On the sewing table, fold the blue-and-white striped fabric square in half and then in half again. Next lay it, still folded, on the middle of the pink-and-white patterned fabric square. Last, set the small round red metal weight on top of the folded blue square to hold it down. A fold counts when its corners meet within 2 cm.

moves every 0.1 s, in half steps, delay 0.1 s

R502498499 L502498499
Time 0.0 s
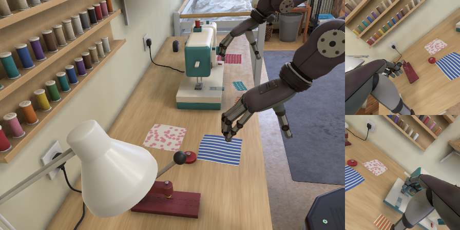C533 R558606512500600500402500518114t515476637i521609641m504609641r487610636l472611618e668517490 L541601382500600500598500482114t515524637i521391641m504391640r487390636l472389618e654518358

Lm500502500
Li498500500m500520499r500512501l500503502
L503498501i496500500m500553482r501549491l498528508
Li495500500m502565459r502571464l501567494
Li496500500m503548444r504559438l505575460
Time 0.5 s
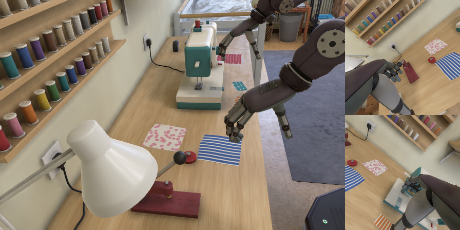C533 R557606512500600500402500518114t515476637i521609641m504609641r487610636l472611618e668517490 L541601382500600500598500482092t515525637i517391641m504444621r489441625l470424626e654518358

Lr502528451l507545439
Lm501505482r502505473l504512456
Lm500501495r500500491l502498481
Ll501499495
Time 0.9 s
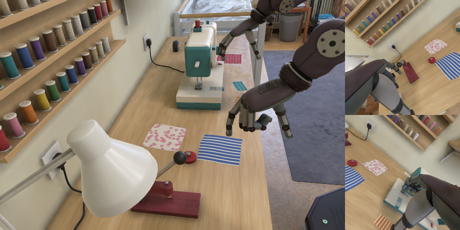C533 R557606512500600500402500518114t515476637i521609641m504609641r487610636l472611618e668517490 L541601382500600500598500482082t515525637i515391641m507465581r491468573l477469566e654518358

Rm500498500 Ll500499497
Ri498500500m500476498r500488501l500497502 Lr500500499l500499498
Ri496500500m501443479r501451491l498472508
Ri495500500m502434452r502429464l501433494
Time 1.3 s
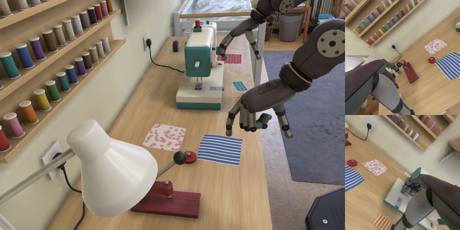C533 R557606512500600500402500518104t515476637i519609641m504580636r488591636l471603622e668517490 L541601382500600500598500482082t515525637i515391641m507465580r491468570l478468563e654518358

Ri496500500m502456447r504441438l505425460
Rm502483464r502472451l507455439
Rl504488456
Rm500499495r501499492l502502481
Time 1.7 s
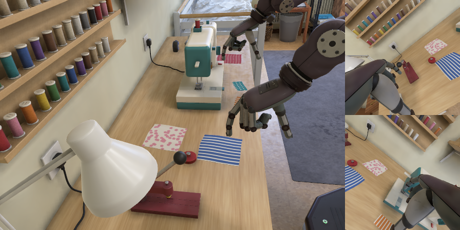C533 R558605512500600500402500518082t515475637i515609641m507535583r491531576l477530569e668517490 L541601382500600500598500482082t515525637i515391641m507465580r491468570l478468563e654518358

Rt500501500i500499500r500501494l501501494 Lt500499500i500501500
R501502489500492500500t500511502i500488500 L499500504500506500500t500489502i500512500
R495506470500480500500t500514502i500488500 L498504513500514500500t500487502i500512500
R488518443500464500500t500515502i500488500 L493512523500526500500t500485502i500512500
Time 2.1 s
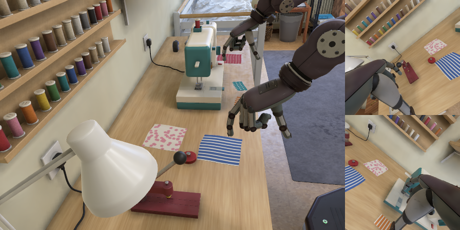C533 R557606510500600500401500514069t515483639i515599641m506535580r491532570l478531563e667517491 L541601382500600500598500479069t515517639i515401641m507465580r491468570l478468563e653519359

R483532419500452500500i500488500 L489520533500538500500i500512500
R479548402500440500500i500488500 L485530538500546500500i500512500
R478558392498434501500i500488500 L485538545501550502500i500512500
R477568388498430501500t500504498i500488500 L483546545501552502500t500496498i500512500
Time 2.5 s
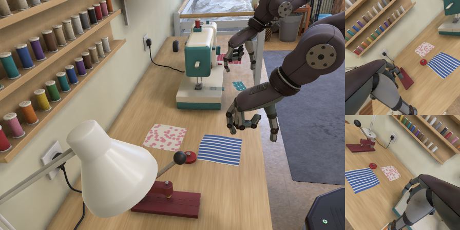C533 R554612496501600501401501486052t515494641i515587641m506535580r491532570l478531563e664519494 L539605388500600500591499459052t515506641i515413641m507465580r491468570l478468563e649520359

R476576386498428501500t500509499i500488500 L484550547501554502500t500491499i500512500
R475584384498428501500t500511500i500489500 L483556545502554499500t500489500i500511500
R475590382498428501500t500511500i500495500 L484560547502554499500t500489500i500505500
R475596384498430501500t500510500i500497500 L483564545502554499500t500490500i500503500
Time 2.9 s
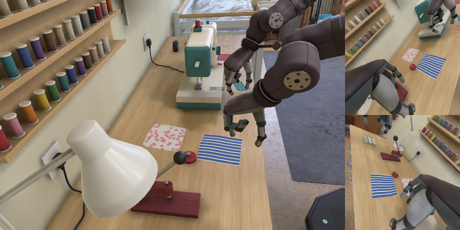C533 R549628474501600501419501441034t515504640i515571641m506535580r491532570l478531563e648529500 L535616397500600500570500429034t515496640i515429641m507465580r491468570l478468563e635528357

R475600384498430501500t500508500 L484566547501554502500t500492500
R477602390498432501500t500504500 L484564543501552502500t500496500
R480598397498436501500t500502500i500491498m500500498r500500499l500501499 L486562542500548500500t500498500i500509498m500500498r500500499l500500499
R483586413498446501500i500499500m500500499r501500500l500501500 L488554535500540500500i500501500m500501500r501500500l500501500
